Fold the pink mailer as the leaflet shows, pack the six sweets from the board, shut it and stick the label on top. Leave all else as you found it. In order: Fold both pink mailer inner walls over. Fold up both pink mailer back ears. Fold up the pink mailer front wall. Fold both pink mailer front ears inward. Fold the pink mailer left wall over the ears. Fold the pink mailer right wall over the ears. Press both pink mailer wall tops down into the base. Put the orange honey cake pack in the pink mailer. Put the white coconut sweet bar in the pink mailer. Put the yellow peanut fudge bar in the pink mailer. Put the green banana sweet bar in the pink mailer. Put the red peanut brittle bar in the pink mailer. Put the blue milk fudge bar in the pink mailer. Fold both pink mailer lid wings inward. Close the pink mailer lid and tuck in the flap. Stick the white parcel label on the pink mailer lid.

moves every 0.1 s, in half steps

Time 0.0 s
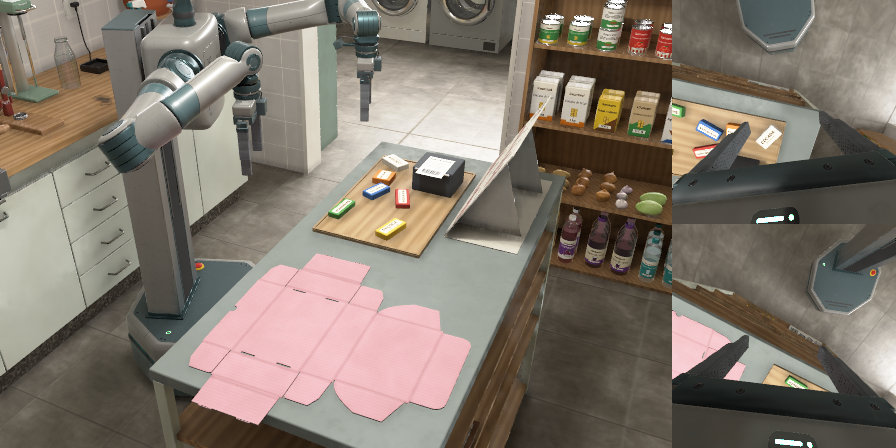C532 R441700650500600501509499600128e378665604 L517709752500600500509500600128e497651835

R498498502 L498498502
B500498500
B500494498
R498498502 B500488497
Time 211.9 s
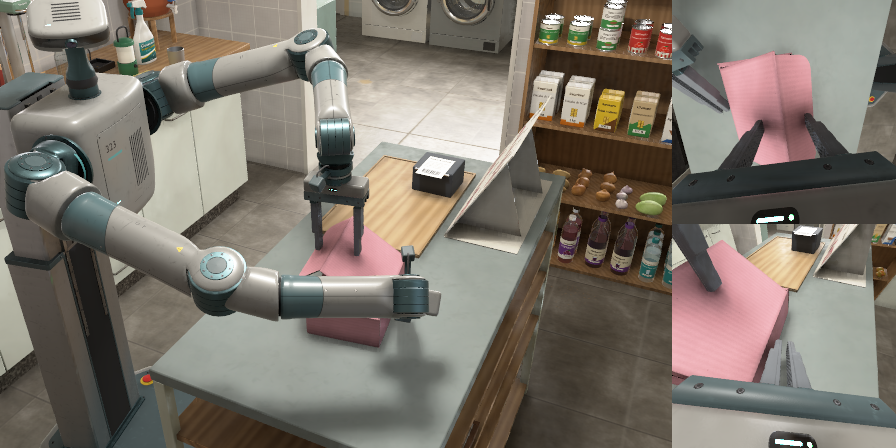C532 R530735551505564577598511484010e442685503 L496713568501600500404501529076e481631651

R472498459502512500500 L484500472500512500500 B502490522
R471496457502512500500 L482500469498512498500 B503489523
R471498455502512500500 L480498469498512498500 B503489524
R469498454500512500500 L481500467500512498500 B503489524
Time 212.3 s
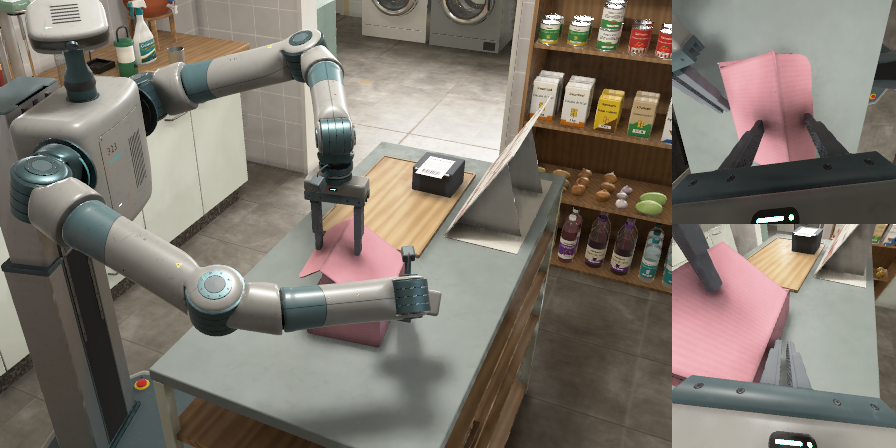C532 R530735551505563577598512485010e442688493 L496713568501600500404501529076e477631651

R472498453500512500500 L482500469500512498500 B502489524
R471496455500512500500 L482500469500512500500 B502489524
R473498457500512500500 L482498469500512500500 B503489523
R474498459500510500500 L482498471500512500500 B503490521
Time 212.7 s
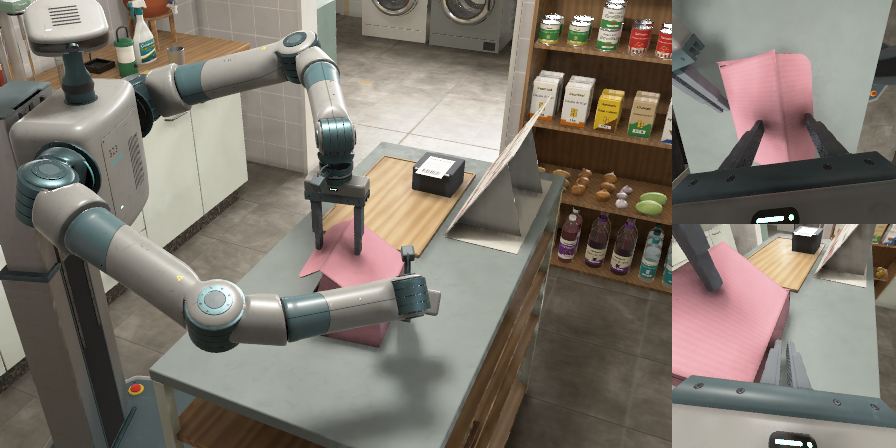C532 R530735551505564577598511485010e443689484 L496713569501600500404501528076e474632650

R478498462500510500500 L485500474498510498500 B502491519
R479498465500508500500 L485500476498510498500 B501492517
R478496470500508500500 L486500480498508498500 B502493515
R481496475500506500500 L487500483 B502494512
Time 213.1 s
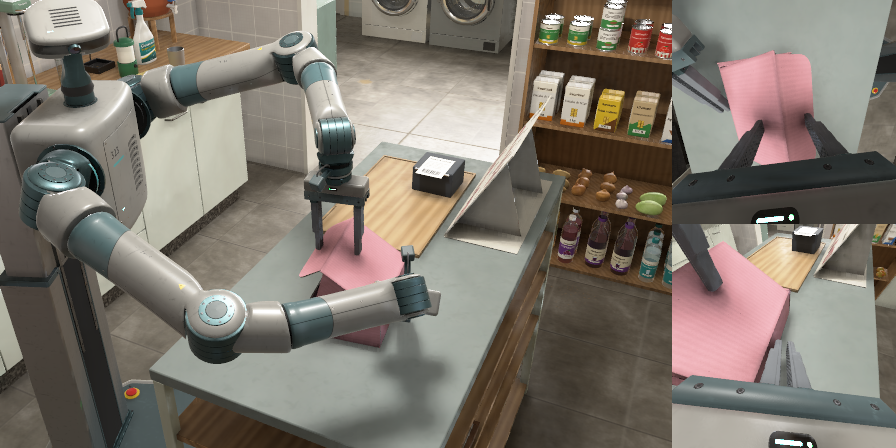C532 R530735551505564577598511485010e444690478 L496713568501600500404501529076e472632650

R486498480500506500500 L491500488500506500500 B501495509
L494500490 B500497506
R493498494
R494496499
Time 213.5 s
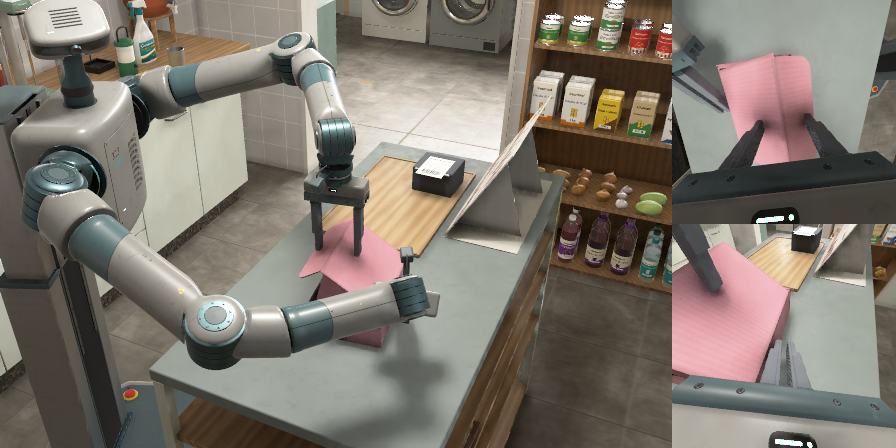C532 R529735550505564577598511484010e444690475 L496713568501600500405501530076e471632649

hold
hold
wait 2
R509510514 L498498502
R519520527
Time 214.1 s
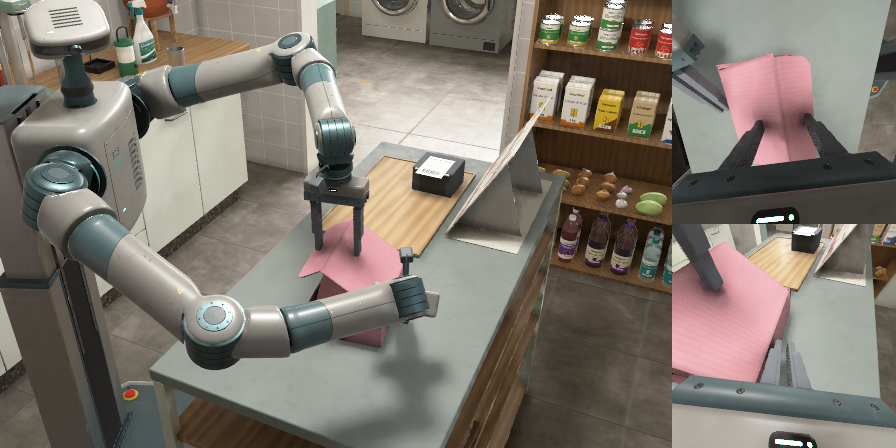C532 R529735550505564577598511484010e444690475 L496713568501600500405501530076e471632649

R518526537
R508524537
R498516526500502500500
R491508514
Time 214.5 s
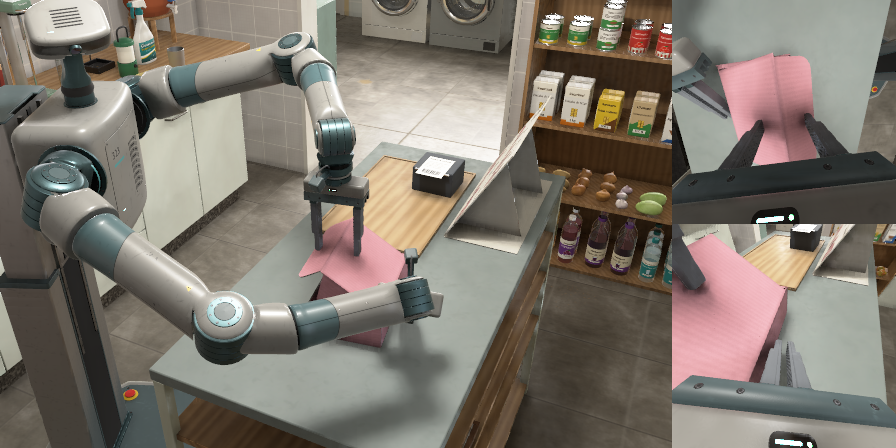C532 R532739555505563577598512484010e447692480 L496713568501600500405501530076e471632649

hold
R493500503
hold
R497498503
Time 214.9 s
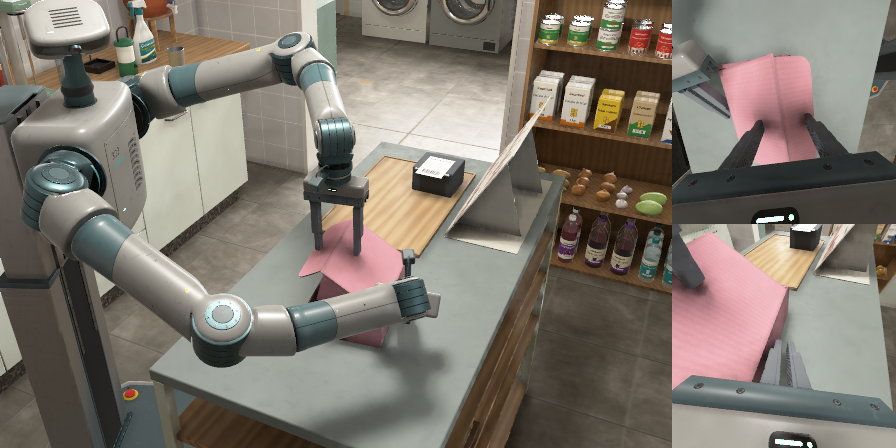C532 R531740556506563577598512483010e446693479 L495713568501600500405501530076e471632649

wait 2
L507492497
L516486493
L518494492
L516510493
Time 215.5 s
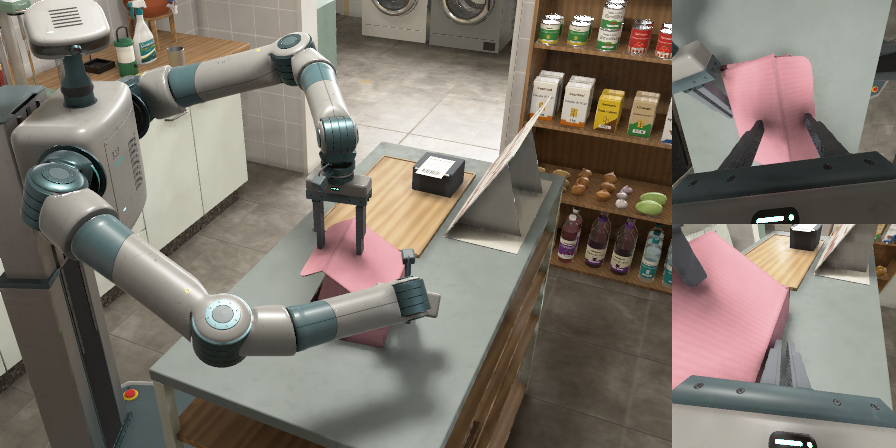C532 R531740556506563577598512483009e446693479 L497711567501600500405501530076e471632647

L513526495
L515534497498502498500
L515534495
L517532496
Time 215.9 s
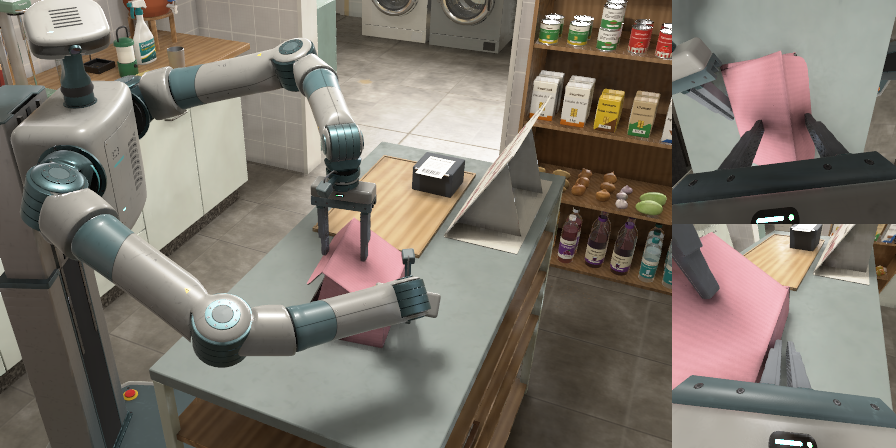C532 R531740556506563577598512483009e446693479 L499716566501600500405501531076e471635646

L515526497498500491500
L508522500495500485500
L502520502493500476500
L497522503490500473500
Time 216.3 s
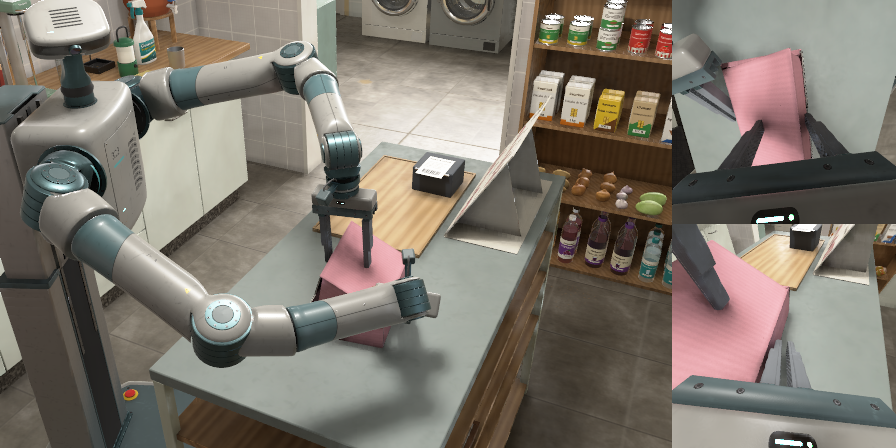C532 R531740556506563577598512483009e446693479 L501719565504600499405504531076e472636647

L492528506490500473500
L488532508491500477500
L484530509496500491500
L479524510503500507500
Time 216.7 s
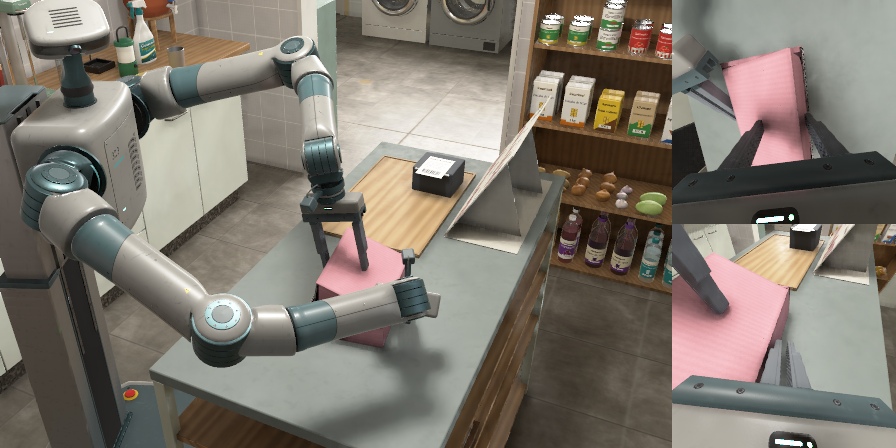C532 R531740556506563577598511483009e446693479 L500724566518598494407519530077e472635651

L475522509507500522500
L475520509511500531500
L480520506511500533500
L487518503509500531500
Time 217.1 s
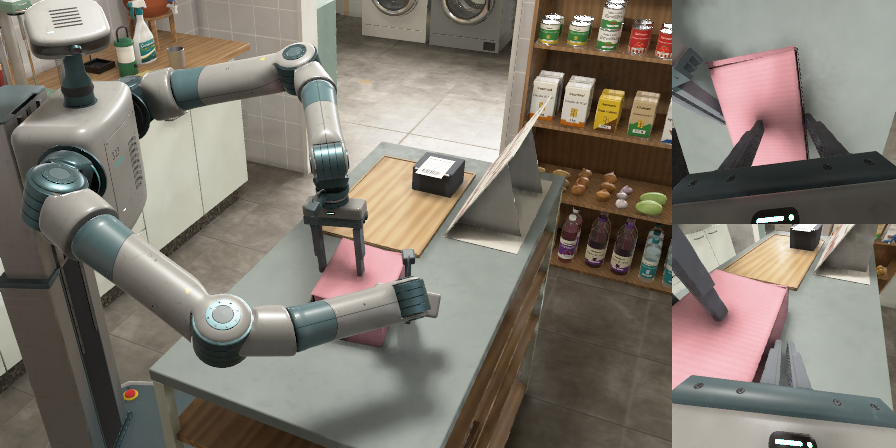C532 R531740556506563577598512483010e446693479 L497727567506600498405506530076e473639649

L491514502507500522500
L493506503
L493492503500500502500
L493478503497500495500
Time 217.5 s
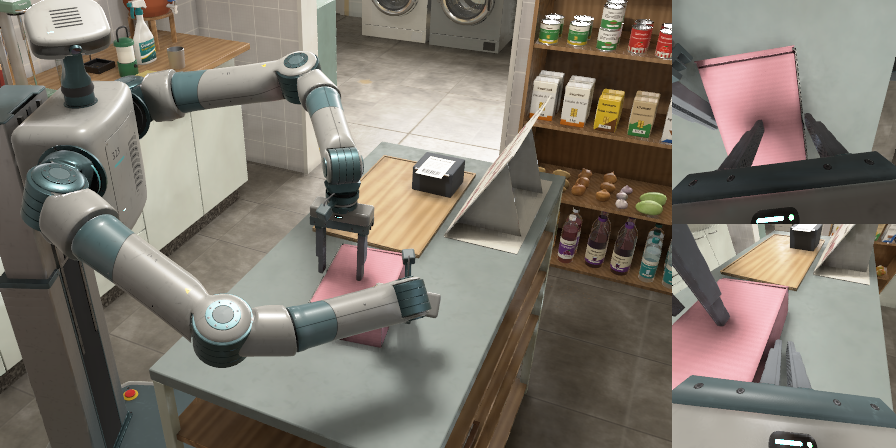C532 R531740556506563577598512483010e446693479 L497728567497600501405497530076e473642646

L495476503
hold
hold
hold
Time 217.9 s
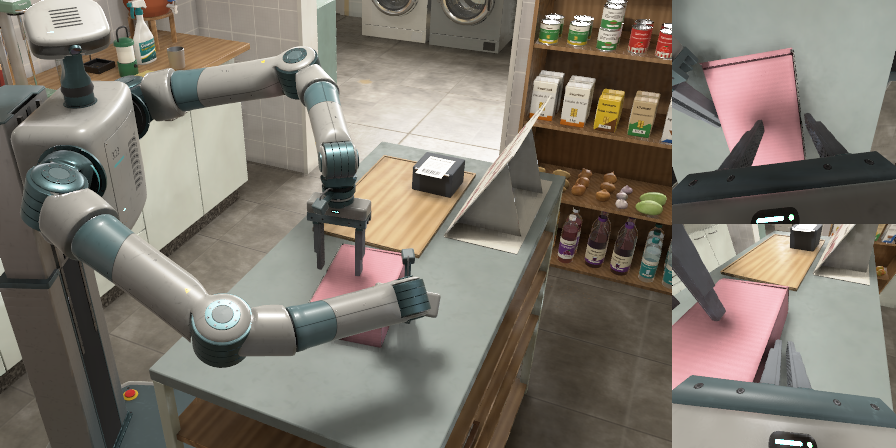C532 R531740556506563577598512483010e446693479 L496725567499600500405499530076e473640647

hold
hold
hold
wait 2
R500484492500500500490 L498480502500500500460e497488493
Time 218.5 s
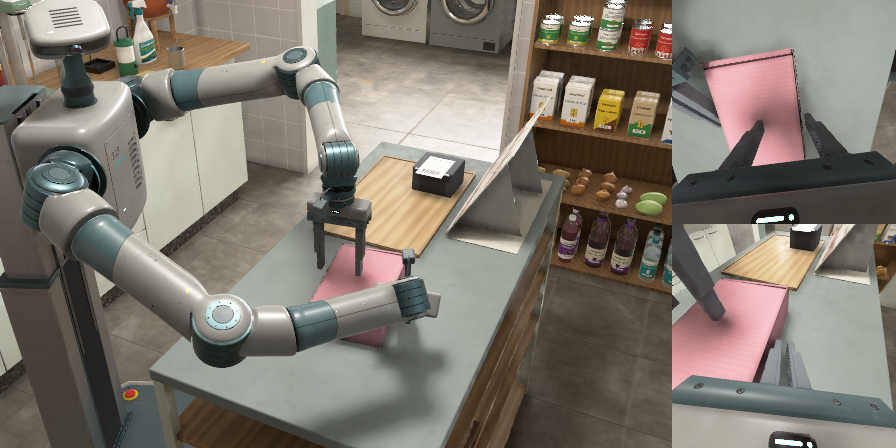C532 R531740556506563577598512483010e446693479 L496725567499600500405499530076e473640647

R501468480 L499460504500500498460
R501440459 L503434515497490495460
R494416443 L505418534494478492489
R481392430495496495500 L514416565485456484500
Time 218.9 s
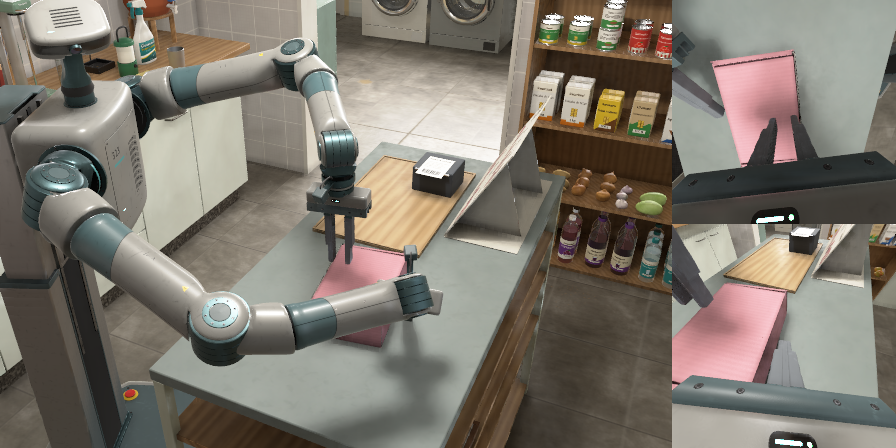C532 R531733551506563577598512483000e445689477 L497718568501600499404501526026e472634650

R464378424488490491500 L525424596478436479500
R437382424475480484500 L537440627467414474500
R416394426460468477500 L546454650460400470500
R391414428442452468500 L549466663451392472500e445474705
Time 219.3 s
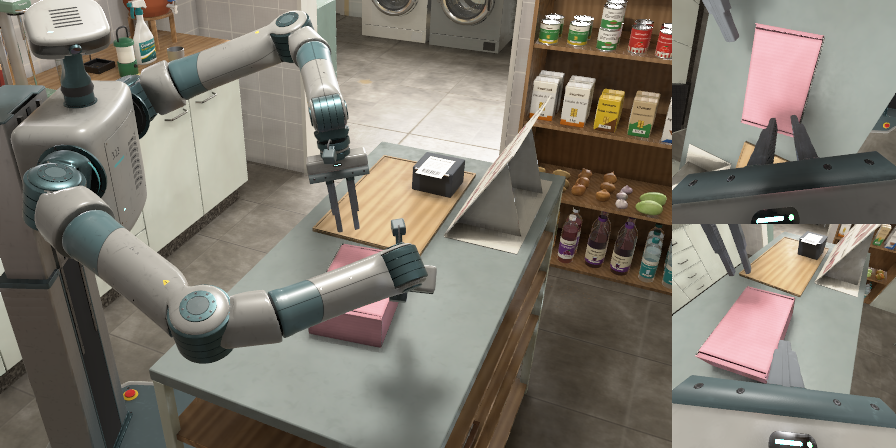C532 R524715539505571571600503490000e440678466 L502707585517598488402516485026e468625674

R375428429428438463500 L550474669445392473500e433496706
R363438428420424463500 L551478674437394478500e422522708
R358444429417418469500 L552482676430396482500e411554712
R368446431421420478500 L554486676422400484500e400586707
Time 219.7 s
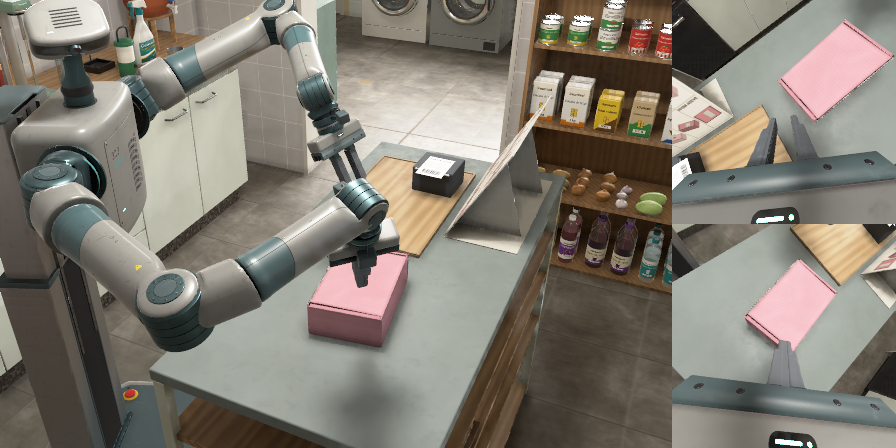C532 R504705527502592539595486528000e433664458 L511704612541588475430513430026e456626707

R381448436427426486500 L552490678417404487500e388610696
R407456450443442491500 L552496678410410490500e375626679
R430468464458456497500e498448502 L551498675405414493500e363628660
R457480480475474501500e501462504 L547502673400422496500e356628638
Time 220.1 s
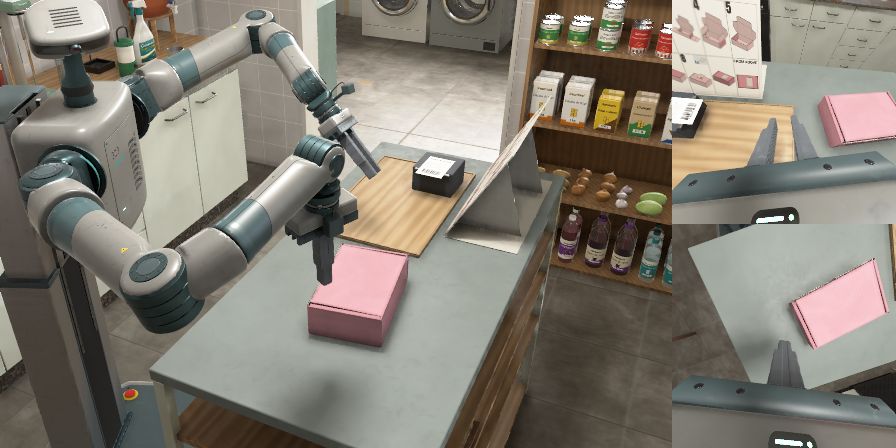C532 R488698519502600506578495562000e431654456 L519703640562570464473475407026e437644737

R478490489 L544502668396428499500e355618615
Re505490505 L542506667393436500500e360604591
R496498499498498502500 L541508663395444501500
L532512639412458501500
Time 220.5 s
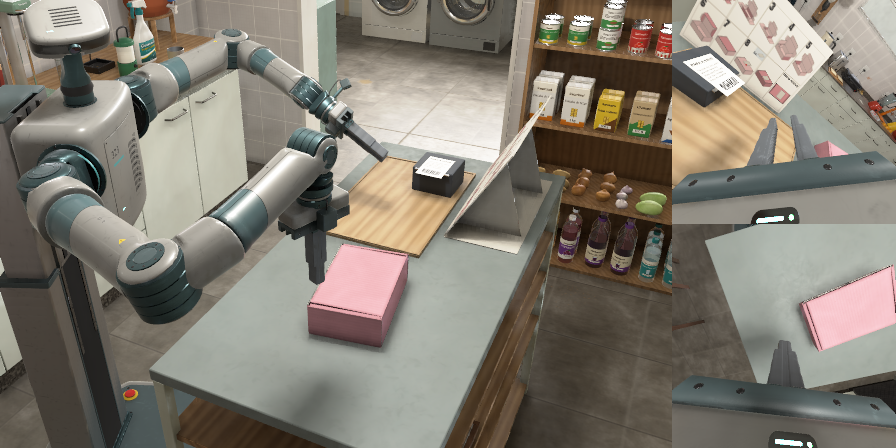C532 R486696518501600501575499567000e431651456 L527704666577547456505427431026e415661754

L525512608430470501500
L517512578447480500500
R498500498 L516512563455484500500
L516512557459486501500
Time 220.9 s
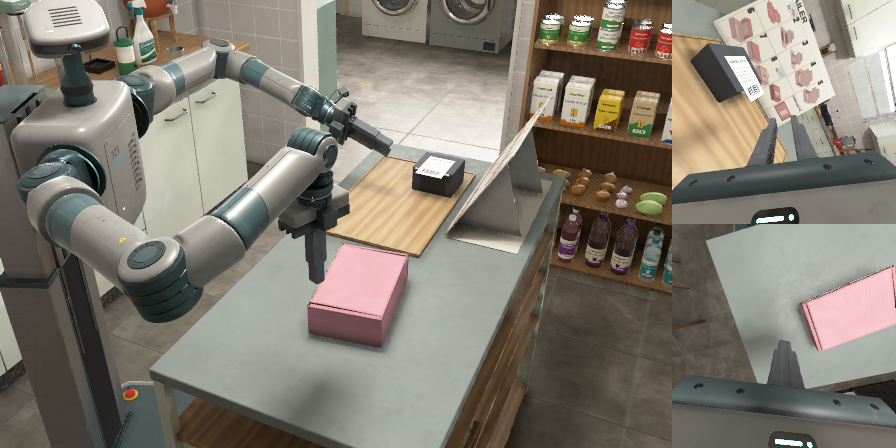C532 R486696518501600500574500567000e431651456 L530706681583531454513409462026e405669758

L517516553463488500500
L518524545467490501500
L520534539469490501500
L523540534473490500500
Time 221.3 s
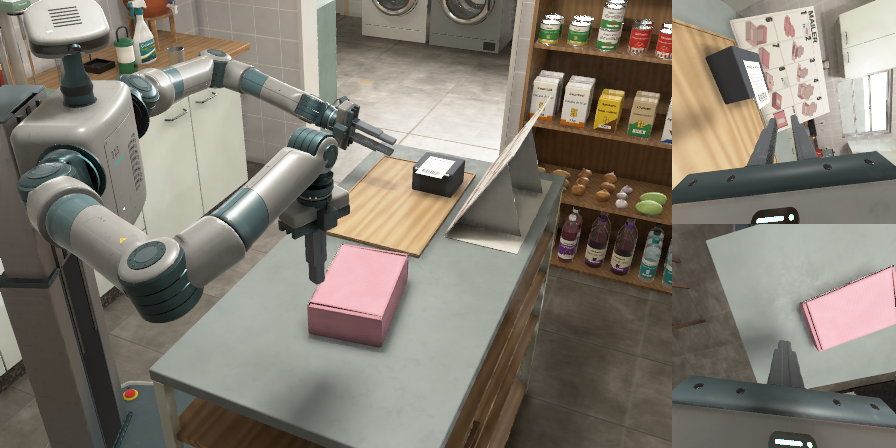C532 R486696518500600500574500567000e431651456 L534710689586523454516403481026e402677758

L523554524480492499500
L523564509486494499500
L518562500
L513550495
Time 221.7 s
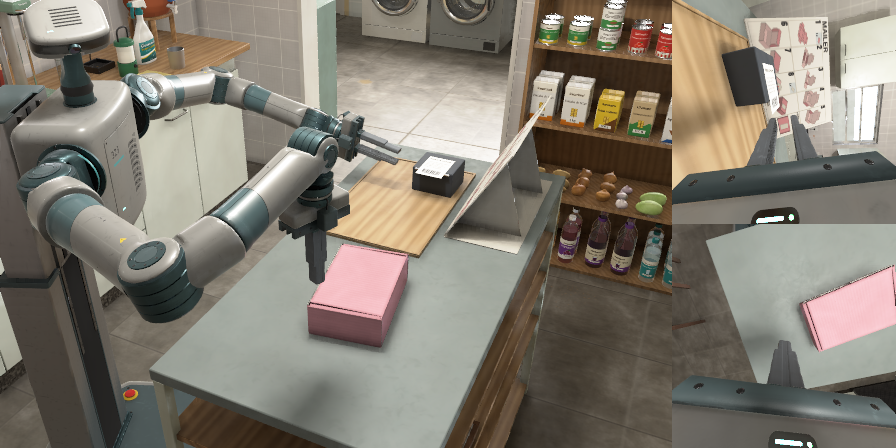C532 R486696518500600500574500567000e431651456 L537719691587519455516402491026e402689755

hold
L502514498
hold
hold
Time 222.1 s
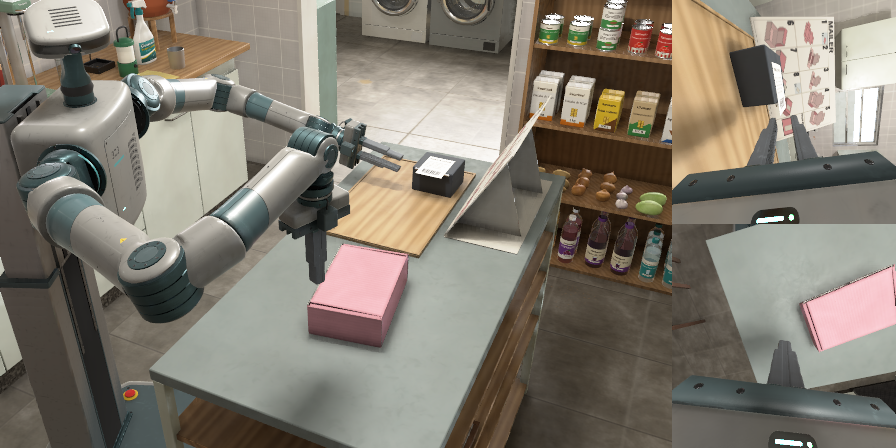C532 R486696518500600500574500567000e431651456 L539723691587518455516402492026e403693753

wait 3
R497500497 L497496497
L497496495
R497500495
hold
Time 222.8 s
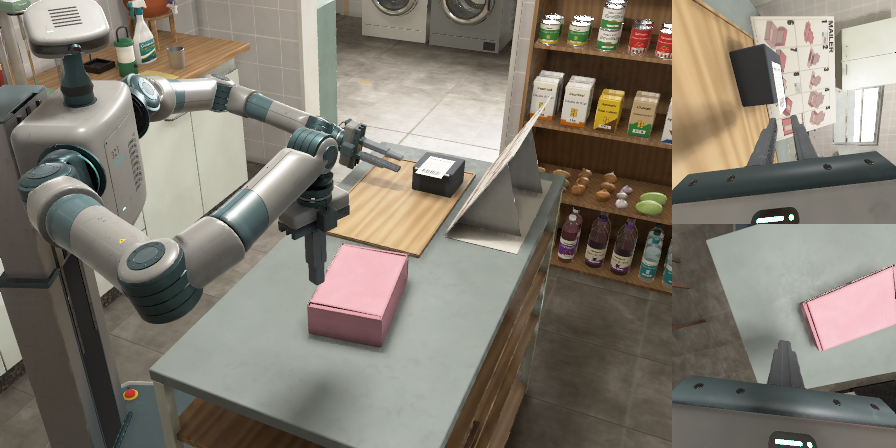C532 R485697518500600500574500567000e431651456 L539723691587518455516402491026e403693753

hold
hold
L511508498
R496498499 L525516497500498500500
L543522489
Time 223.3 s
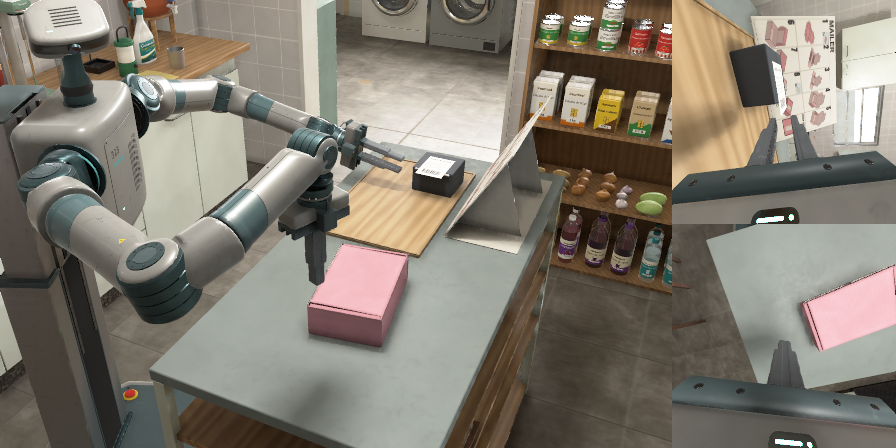C532 R485697517501600500574500567000e431651456 L540724691587518455516402491026e404694753

L554518477
L560512469
L561504465
L559498466
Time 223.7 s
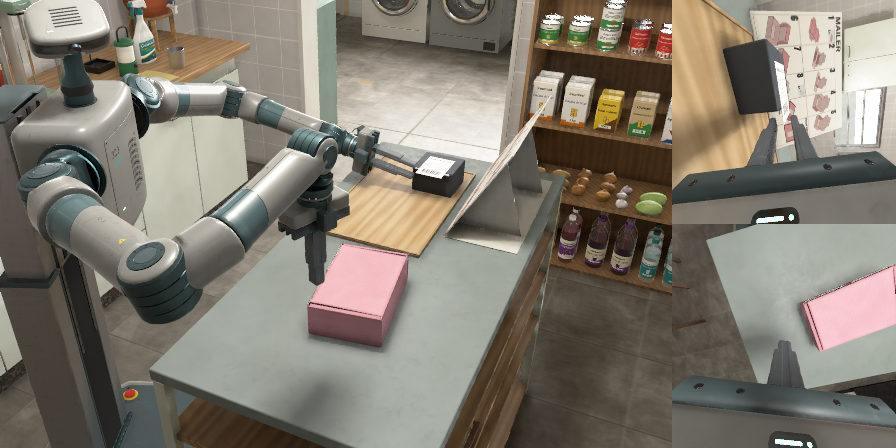C532 R485697517500600500574500567000e431651456 L549727687588518456516402492026e413697748

L552494471
L540494476
L528494486
L514494491
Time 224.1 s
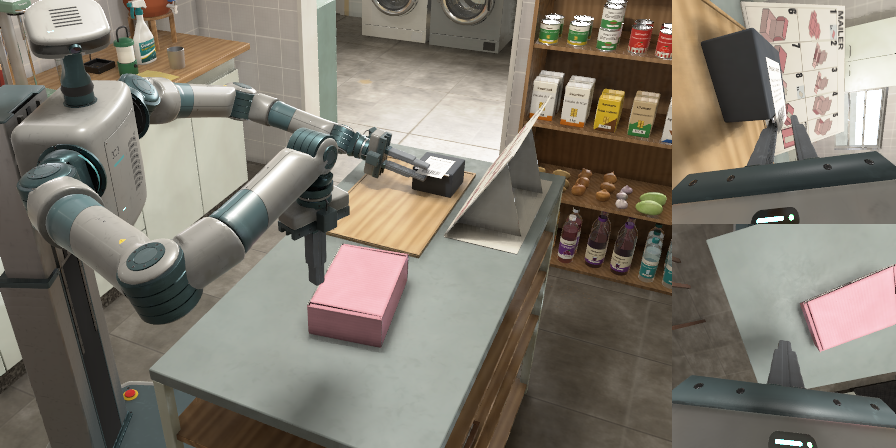C532 R485697517500600500574500567000e431651456 L557727683588518456516402492026e420696744

hold
hold
L498498498
hold
hold
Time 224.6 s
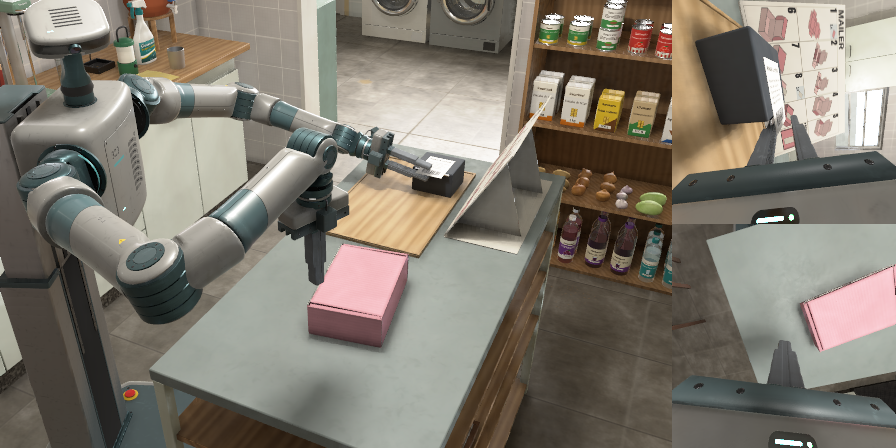C532 R485697517500600500574500567000e431651456 L558726683588518456516402492026e422696743

L496498499500500500474
hold
L496498499
hold
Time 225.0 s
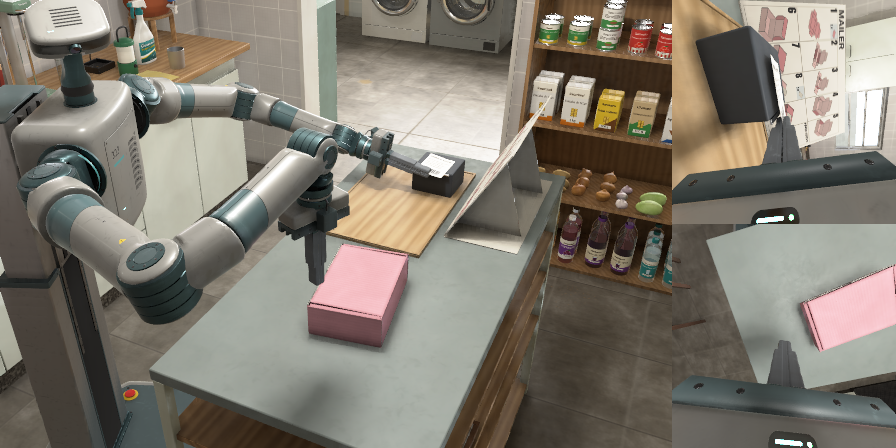C532 R485697517500600500574500567000e431651456 L558726683588518456516402492000e421696743

hold
hold
hold
hold
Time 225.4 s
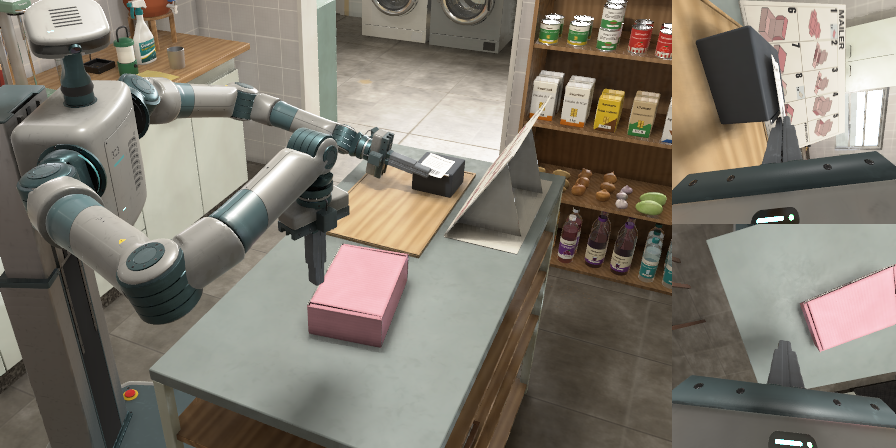C532 R485697517500600500574500567000e431651456 L558726683588519456517402492000e421696743

R498498500 L497496497
L495494495
L492490488
L488488481
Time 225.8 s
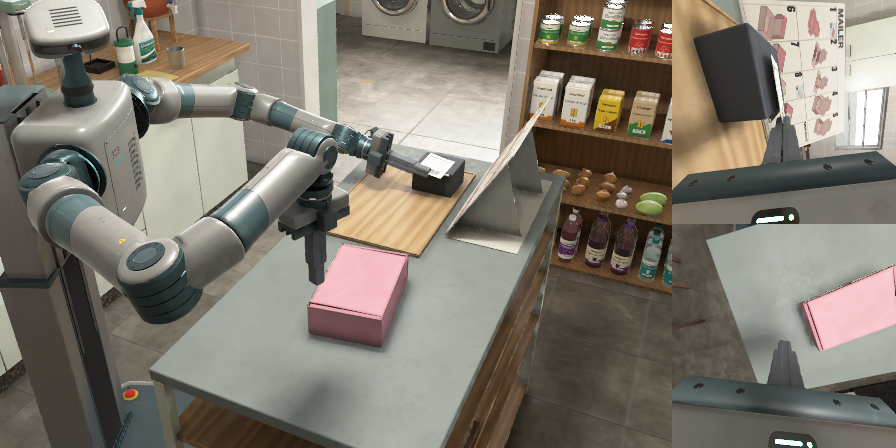C532 R485697517500600500574500567000e431651456 L557726682588518456516402492000e421696743

L484480472
L481470467e497512497
L480454463e496506499
L480436463e498502500
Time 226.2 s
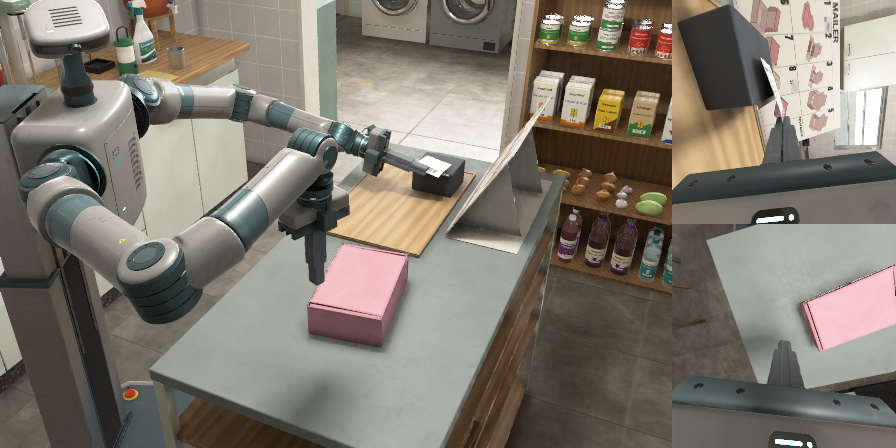C532 R485697517500600500574500567000e431651456 L555721677588519456517402492000e420697744

L481424465e502496500
L484412472e505484503
L488422481e507480504
L492446490
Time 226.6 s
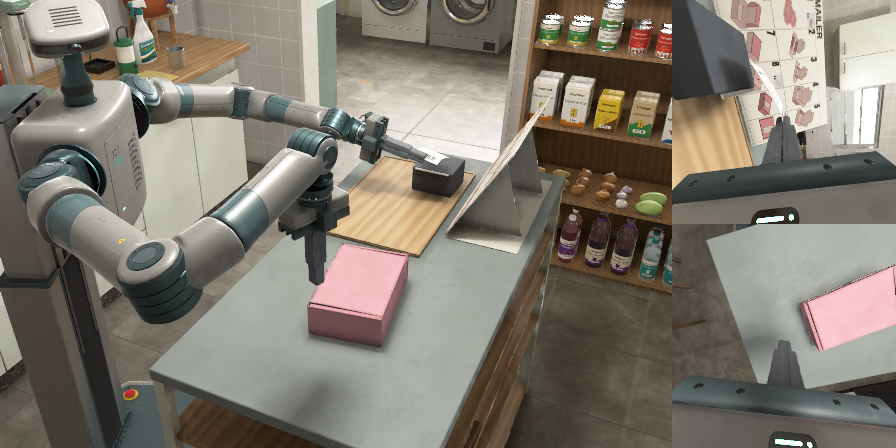C532 R485697517500600500574500567000e431651456 L553709673588519456517402492000e420696744

hold
hold
hold
hold
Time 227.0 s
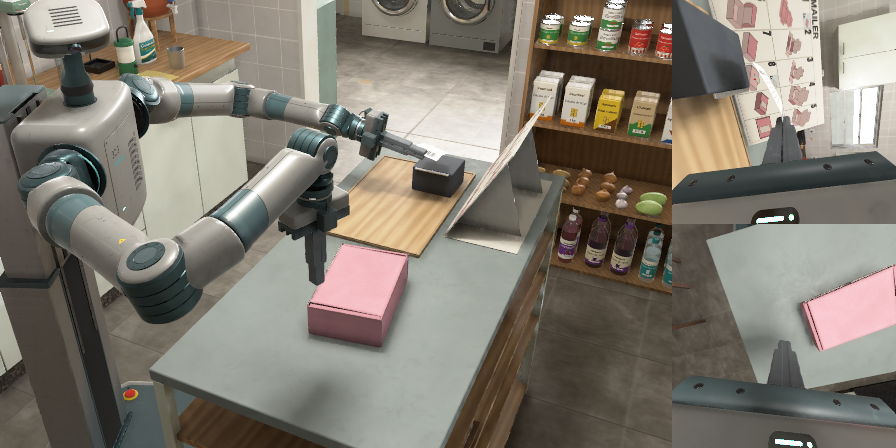C532 R485697517500600500574500567000e431651456 L553707673588519456517402492000e420695745

L491496486502504502500
L483496467505510505500
L471492438508520508500
L458492413513530513500
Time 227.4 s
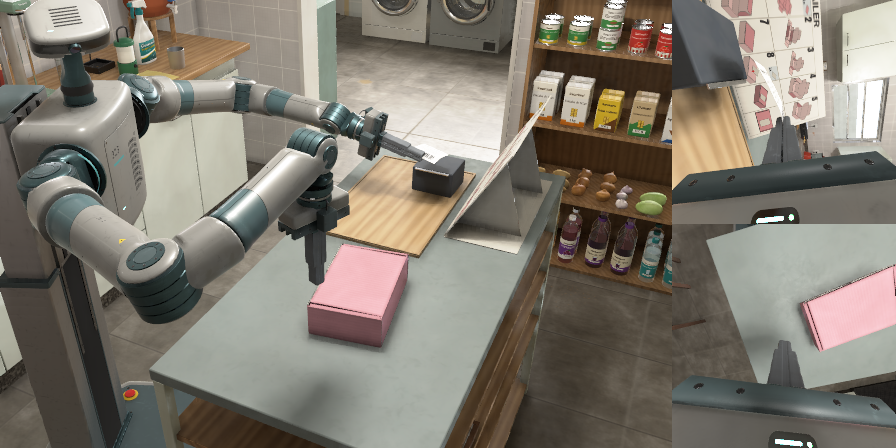C532 R485697517500600500574500567000e431651456 L551707667584522451519402488000e421691745

L447490390515538516500
L438490373517544516500e552414487
L431492361517550516500e555444475
L425494350517554516500e560474462
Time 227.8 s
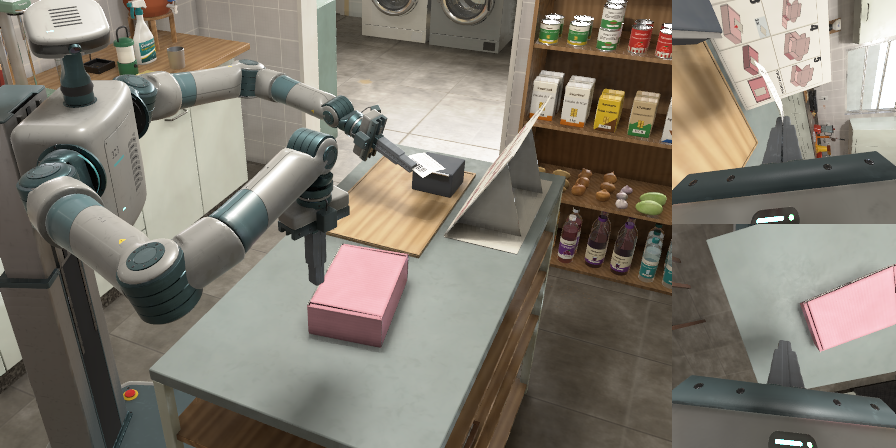C532 R485697517500600500574500567000e431651456 L542706648569534436522406475000e428679744

L423494343513558515500
L419492340509562512500
L418494344504564509500
L417492348500564508500
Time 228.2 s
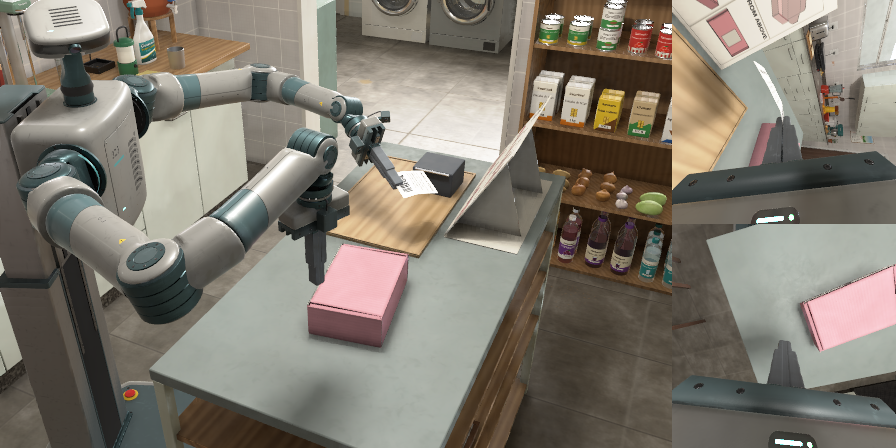C532 R485697517500600500574500567000e431651456 L531705624543542420518409463000e438679736

L417494350497562505500
L417496352493562505500
L417498350487562503500
L417500350483560502500
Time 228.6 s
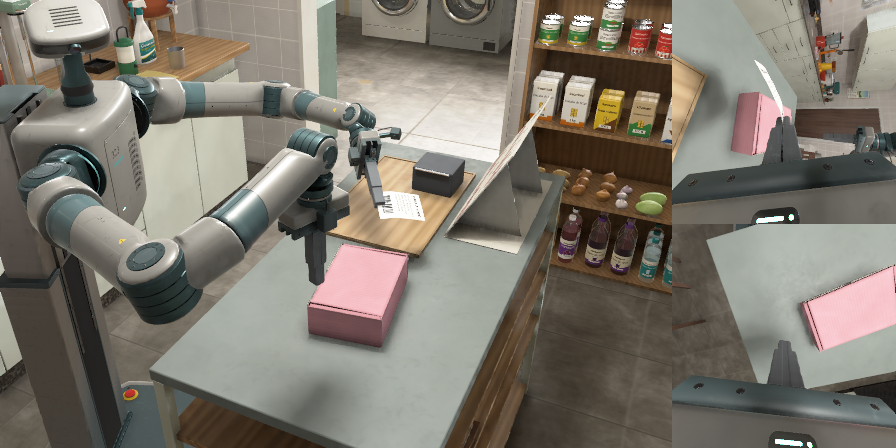C532 R485697517500600500574500567000e431651456 L518705600513539409508408462000e448686723

L419502348479558501500
L421502353476556499500
L426502364474552498500
R498498502 L433502380474544498500
